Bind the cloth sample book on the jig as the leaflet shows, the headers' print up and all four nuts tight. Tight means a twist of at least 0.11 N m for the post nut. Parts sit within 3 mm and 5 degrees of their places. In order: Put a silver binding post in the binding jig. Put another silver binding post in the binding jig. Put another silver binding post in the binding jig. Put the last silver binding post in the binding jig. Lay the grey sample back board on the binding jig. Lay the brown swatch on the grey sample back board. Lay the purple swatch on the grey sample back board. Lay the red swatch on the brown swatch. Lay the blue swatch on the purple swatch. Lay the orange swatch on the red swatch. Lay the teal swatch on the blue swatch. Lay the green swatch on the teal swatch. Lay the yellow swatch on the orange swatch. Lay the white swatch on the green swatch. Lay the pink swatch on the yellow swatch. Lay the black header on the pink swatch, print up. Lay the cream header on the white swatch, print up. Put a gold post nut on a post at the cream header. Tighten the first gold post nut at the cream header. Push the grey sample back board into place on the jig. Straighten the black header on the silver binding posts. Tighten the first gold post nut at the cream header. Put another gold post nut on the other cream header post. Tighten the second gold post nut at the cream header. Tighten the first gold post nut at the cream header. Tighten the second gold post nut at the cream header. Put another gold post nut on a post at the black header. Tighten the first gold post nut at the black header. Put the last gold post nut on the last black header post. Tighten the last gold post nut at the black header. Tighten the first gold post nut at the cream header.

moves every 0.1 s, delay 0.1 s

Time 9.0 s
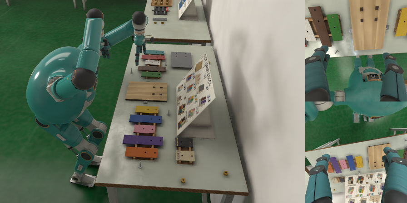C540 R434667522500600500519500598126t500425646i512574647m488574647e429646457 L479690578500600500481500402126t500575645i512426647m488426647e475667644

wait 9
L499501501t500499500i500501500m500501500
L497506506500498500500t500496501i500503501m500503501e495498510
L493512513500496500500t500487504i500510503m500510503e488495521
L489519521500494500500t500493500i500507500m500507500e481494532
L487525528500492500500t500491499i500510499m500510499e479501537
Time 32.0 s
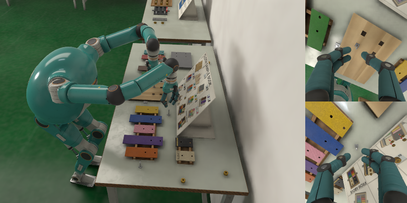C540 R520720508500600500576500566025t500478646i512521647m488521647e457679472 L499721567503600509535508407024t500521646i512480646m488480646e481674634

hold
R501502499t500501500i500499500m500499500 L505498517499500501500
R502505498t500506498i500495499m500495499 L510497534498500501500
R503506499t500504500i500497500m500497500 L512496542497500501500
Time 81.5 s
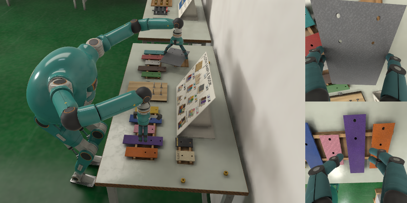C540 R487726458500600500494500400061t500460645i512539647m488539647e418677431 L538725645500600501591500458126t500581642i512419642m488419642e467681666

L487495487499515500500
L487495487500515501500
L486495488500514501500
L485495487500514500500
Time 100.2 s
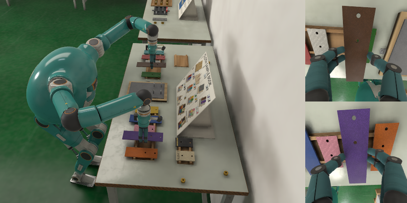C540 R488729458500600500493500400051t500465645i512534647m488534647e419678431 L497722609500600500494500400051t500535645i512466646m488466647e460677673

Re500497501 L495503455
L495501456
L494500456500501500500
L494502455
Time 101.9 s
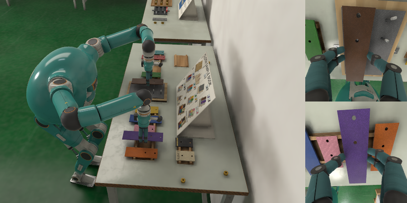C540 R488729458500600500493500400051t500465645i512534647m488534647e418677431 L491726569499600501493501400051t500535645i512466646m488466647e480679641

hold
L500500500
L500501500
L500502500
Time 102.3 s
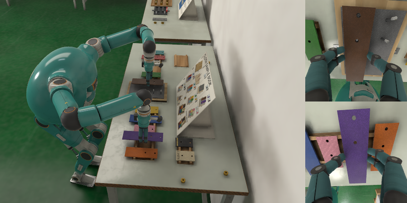C540 R488729458500600500493500400051t500465645i512534647m488534647e418677431 L492727569498600502493501400051t500535645i512466646m488466647e480679641

L500502500
hold
hold
Rt500511498m500491499
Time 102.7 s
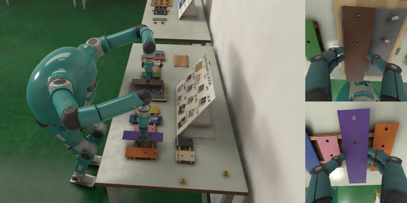C540 R488729458500600500493500400051t500465645i512534647m488534647e418677431 L492727569498600502493501400051t500535645i512466646m488466647e480679641

hold
hold
L500501500
L500503500
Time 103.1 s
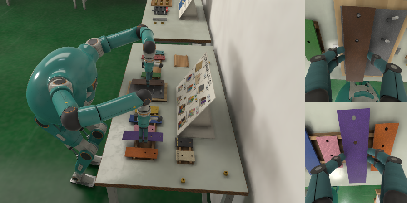C540 R488729458500600500493500400051t500465645i512534647m488534647e418677431 L492727569498600501493501400051t500535645i512466646m488466647e480679641

L500505500
L500506500
L500506500
L500506500
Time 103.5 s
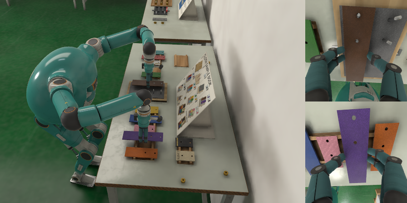C540 R488729458500600500493500400051t500465645i512534647m488534647e418677431 L492730569498600501493501400051t500535645i512466646m488466647e481680641

L499506500
L499506500
Ri500492499 L500505500
L500504500
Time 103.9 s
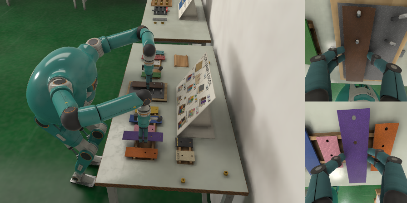C540 R488729458500600500493500400051t500465645i512534647m488534647e418677431 L491732569498600502494501400051t500535645i512466646m488466647e481682641

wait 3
Lt500494499i500505499m500505499
Lt500499500i500501500m500501500
Lt500502500i500499500m500498500
Lt500503500i500497500m500497500
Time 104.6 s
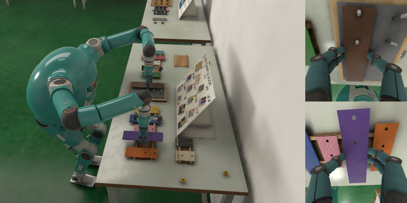C540 R488729458500600500493500400051t500465645i512534647m488534647e418677431 L491733569498600501493501400052t500535645i512466646m488466647e481682641

Lt500503500i500496500m500496500
Lt500503500i500496500
hold
hold
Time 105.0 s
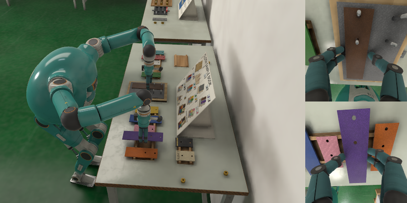C540 R488729458500600500493500400051t500465645i512534647m488534647e418677431 L491733569498600501493501400060t500539646i512462647m488462647e481682641

Lm500499500
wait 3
L500491500
L500481500
L500477500e497485499
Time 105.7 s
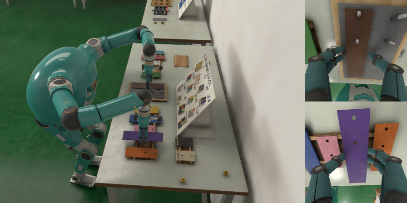C540 R488729458500600500493500400051t500465645i512534647m488534647e418677431 L491730569498600501493501400061t500540646i512461646m488461647e481682641

R500499501 L500479503e497487501
R500493509 L502485516
R501487518 L504493531t500499500i500501500m500501500
R502484522 L504497540
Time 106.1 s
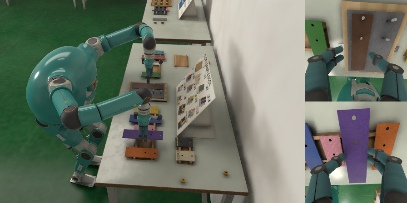C540 R488727461500600500493500400051t500465645i512534647m488534647e419676432 L492722573499600501493501400061t500540646i512461646m488461647e479677643

R502483524 L504496542
R502490532 L503498543
R502496541 L503502544500500500500
R502499546 L503504544
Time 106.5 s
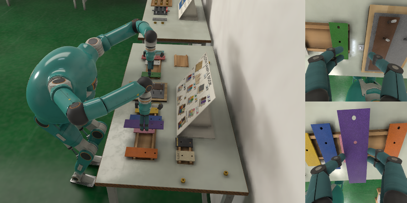C540 R489722474500600500493500400051t500465645i512534647m488534647e424674435 L494721592499600501494501400060t500539646i512462647m488462647e471677659

R502500546 L503504543
R501501545 L504504544
R501502544 L505504545500500499500
R500502544e521496522 L504504545
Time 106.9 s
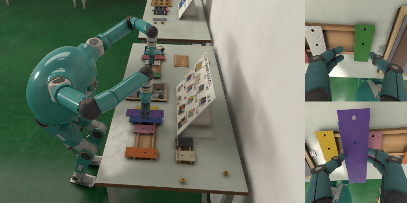C540 R489722494500600500493500400051t500465645i512534647m488534647e434673443 L495723612499600501494501400060t500539646i512462647m488462647e460678673

R500501545e521495525 L503504544
R501500544e521496526 L503504543e471495518
R501500543e521497528 L503504543
R501500543e519497529 L503504543
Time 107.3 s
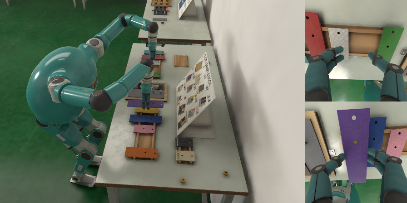C540 R490722514500600500493500400051t500465645i512534647m488534647e443672453 L497725631499600501493500400060t500539646i512462647m488462647e447677683

R500501544e518498531 L503506545500500500500
R500500545e518498533 L504504545
R501498546501500500500e517497536 L505503541500500499500
R501500546e515498538 L504506531
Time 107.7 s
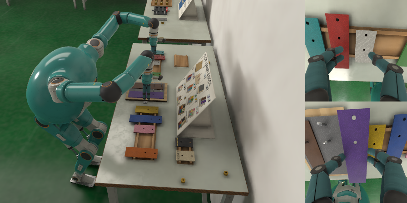C540 R490722533500600500493500400051t500465645i512534647m488534647e452671467 L499727651500600500493500400060t500539646i512462647m488462647e436675688

R501503542e513500536 L501510520
R501503529 L501509514
R500505515 L501509513
R500508508 L500506507
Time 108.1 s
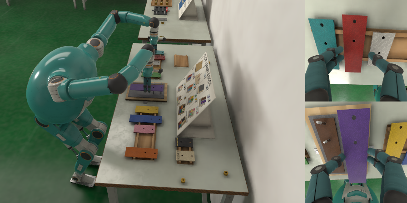C540 R491723549499600500493500400051t500465645i512534647m488534647e457670482 L500731660500600500493500400060t500539646i512462647m488462647e431674690

R500506507 L500501502
R500504504
hold
hold
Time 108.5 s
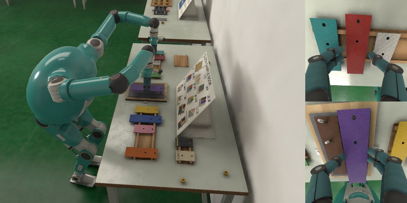C540 R491726551499600500493500400051t500465645i512534647m488534647e458672484 L500732661500600500493500400060t500539646i512462647m488462647e431674690

hold
hold
R500502500499500501500
R500503500499499502500
R500502500
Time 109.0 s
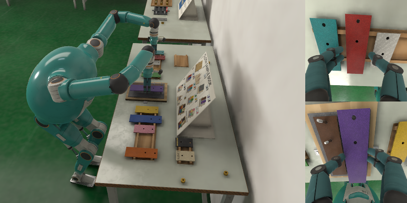C540 R490726551498600500494500400051t500465645i512534647m488534647e458672484 L500732661500600500494500400060t500539646i512462647m488462647e431674690

hold
R500501500
R500502500
R500503500
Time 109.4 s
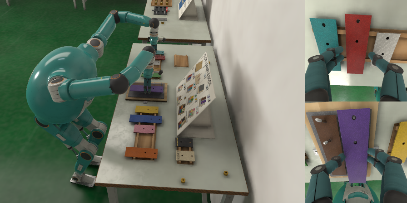C540 R491727551498600500494500400051t500465645i512534647m488534647e459672484 L500732661500600500493500400060t500539646i512462647m488462647e431674690

R500502499
R500501499
hold
hold
hold
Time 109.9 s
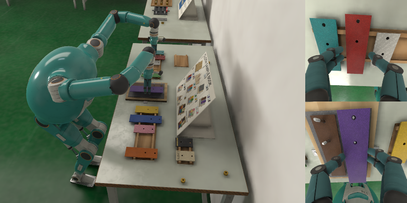C540 R491728551498600500494500400051t500465645i512534647m488534647e459673484 L500732661500600500493500400060t500539646i512462647m488462647e431674690

hold
R500502500
R500503500
R500504500
R500505500
R500506500
